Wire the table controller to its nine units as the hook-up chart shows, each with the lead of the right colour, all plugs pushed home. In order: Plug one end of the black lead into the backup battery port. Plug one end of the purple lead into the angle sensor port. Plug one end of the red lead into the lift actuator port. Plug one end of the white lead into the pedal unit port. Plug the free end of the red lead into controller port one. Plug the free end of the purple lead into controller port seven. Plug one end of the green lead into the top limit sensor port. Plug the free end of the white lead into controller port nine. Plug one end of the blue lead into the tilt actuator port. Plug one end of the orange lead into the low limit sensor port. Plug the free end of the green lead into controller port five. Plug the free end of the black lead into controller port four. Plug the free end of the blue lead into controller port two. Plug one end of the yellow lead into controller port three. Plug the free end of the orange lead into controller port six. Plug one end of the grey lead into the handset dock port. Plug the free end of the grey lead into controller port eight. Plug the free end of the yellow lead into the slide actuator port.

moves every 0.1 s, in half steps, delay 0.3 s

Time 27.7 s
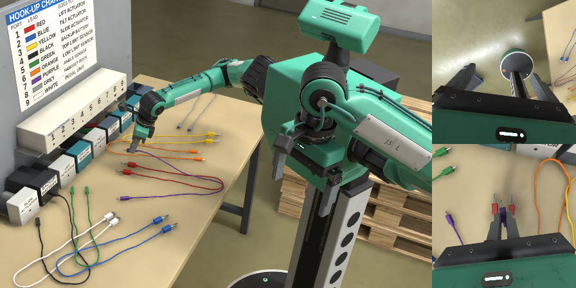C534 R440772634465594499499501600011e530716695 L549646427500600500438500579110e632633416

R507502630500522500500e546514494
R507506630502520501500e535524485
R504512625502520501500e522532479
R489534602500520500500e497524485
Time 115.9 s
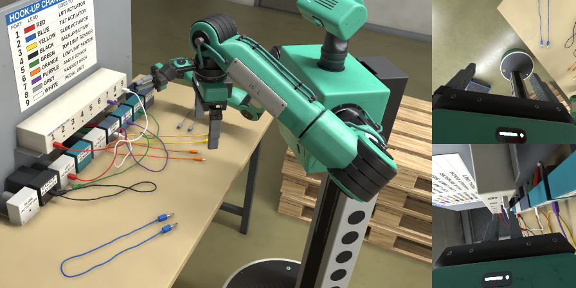C534 R435747712423523440511597523019e558751702 L505646475500600500473500596110e578632433

R519484495545494480500e515436561
R521482494546494478500e506430559
R521480494545494477500e497430552
R519480492545496477500e489428548
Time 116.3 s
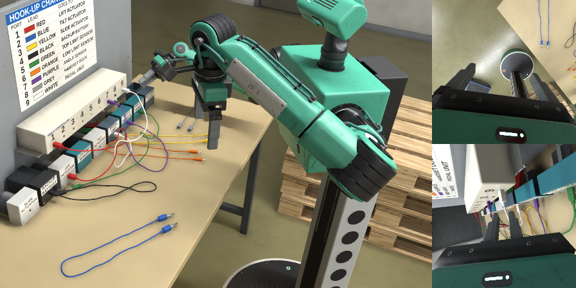C534 R438744711431551449524583551019e562742712 L504646475500600500473500596110e577632433

R519482492545496477500
R519482492543494479500
R519482492545494477500
R519482492545494477500
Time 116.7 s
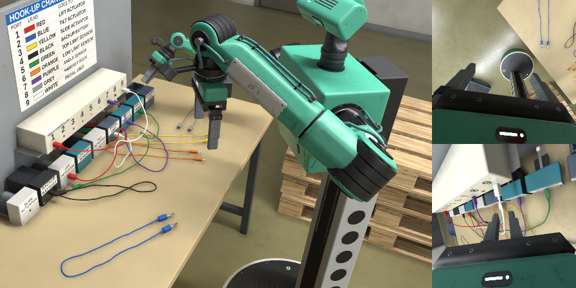C534 R442740710446579473534551579019e561723727 L504646475500600500473500596110e577633433

R519482495543494479500
R517484495535496482500
R514488496527498486500
R510492498516498493500
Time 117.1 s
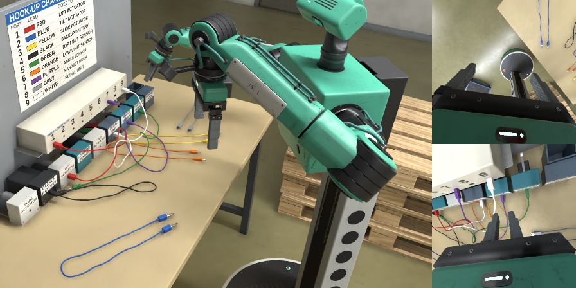C534 R445737708459591497536519591019e556710732 L504646475500600500473500596110e577633433

hold
hold
hold
hold
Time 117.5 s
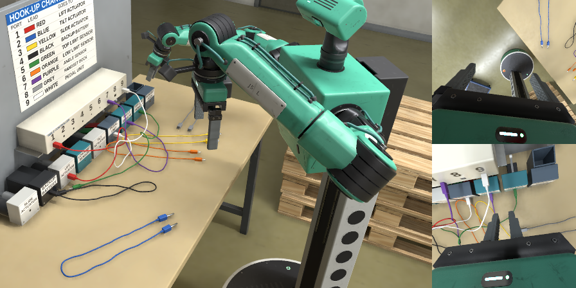C534 R447735708467594513536500593019e551698735 L504646474500600500473500596110e577633433

Re494500498
Re494512495
Re494524492
R505500497500500500540e495530491
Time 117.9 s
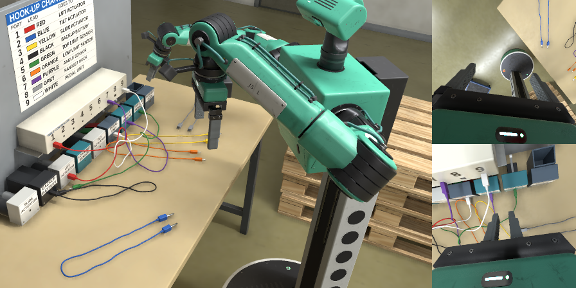C534 R447735708467594512536500593019e551698735 L505646475500600500473500596110e577633433

R520502482500500500540e504528493
R538504466500500500540
R557510443498498499534
R569516422498494499500
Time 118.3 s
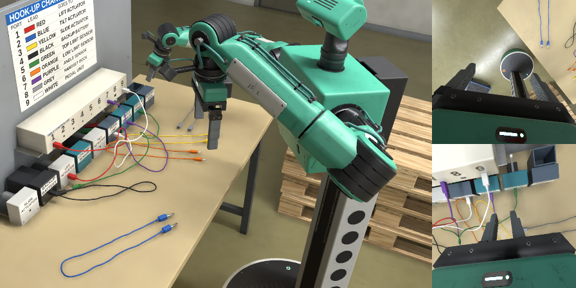C534 R448735707467594512536500593035e551703733 L504646475500600500473500596110e577633433

R566520404500486497500
R552522392499482494500e485502496
R527522391498480493500e457484496
R506520394498480493500e435474494
